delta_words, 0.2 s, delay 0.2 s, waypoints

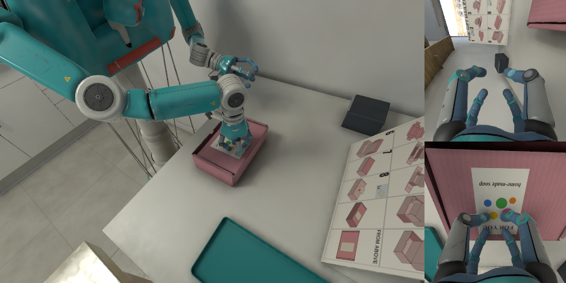R 21 517 410, 3 100 -1, 98 -3 20, 34, tips 0 -21 123, 21 0 123, 0 26 124, -23 0 124. L 94 414 636, 85 25 -45, -49 68 -54, 44, tips 0 29 123, 29 0 124, 0 -29 123, -29 0 123. Base. Camera 605, -8 76 64, 99 11 0

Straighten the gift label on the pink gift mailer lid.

R left 10 down 8 near 9 cw 1 tipleft 2 close 2t500500500i500500500m500497501r498500501 L right 1 near 1 tipaway 0 open 1t500499500i500500500m500500500r500500500 B500500500
